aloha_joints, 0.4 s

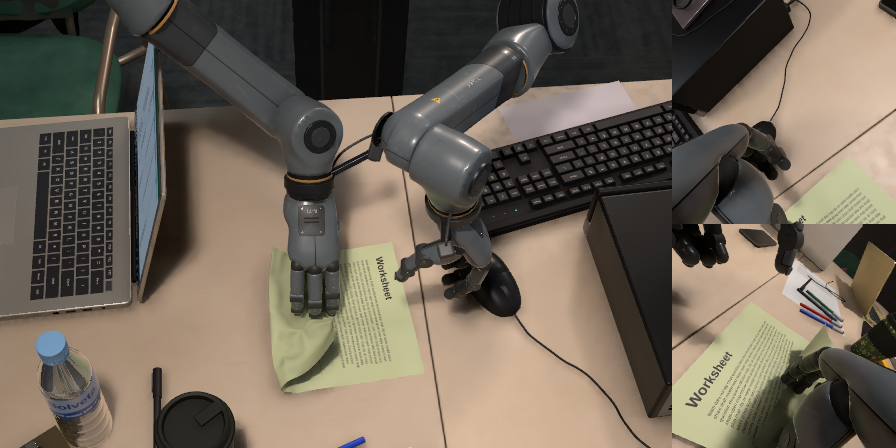R joints 86 42 -121 104 36 -48 113, 553 -59 21, -10 -2 -99, 99 1 -10, 91, tips 17 -7 124, 29 101 124, 6 100 124, -17 101 121. L joints 45 12 -29 75 32 -112 132, 620 77 104, -1 -52 -85, 9 -85 52, 58, tips 17 -10 124, 27 -84 125, 6 -84 124, -16 -85 121. Torso joints 631. Camera 1333 -57 1202, -59 1 -81, 2 100 0
[0.786, 0.210, -0.511, 1.305, 0.554, -1.956, 2.305, 0.60, 0.017, -0.010, 0.124, 0.027, -0.084, 0.125, 0.006, -0.084, 0.124, -0.016, -0.085, 0.121, 1.507, 0.727, -2.109, 1.820, 0.634, -0.842, 1.974, 0.95, 0.017, -0.007, 0.124, 0.029, 0.101, 0.124, 0.006, 0.100, 0.124, -0.017, 0.101, 0.121, 0.631]

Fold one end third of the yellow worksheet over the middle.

[0.784, 0.210, -0.511, 1.308, 0.553, -1.956, 2.306, 0.60, 0.017, -0.010, 0.124, 0.027, -0.084, 0.124, 0.006, -0.085, 0.124, -0.016, -0.084, 0.121, 1.609, 0.789, -2.103, 1.919, 0.739, -0.857, 1.924, 0.96, 0.017, -0.007, 0.124, 0.029, 0.101, 0.125, 0.006, 0.100, 0.125, -0.018, 0.100, 0.121, 0.632]
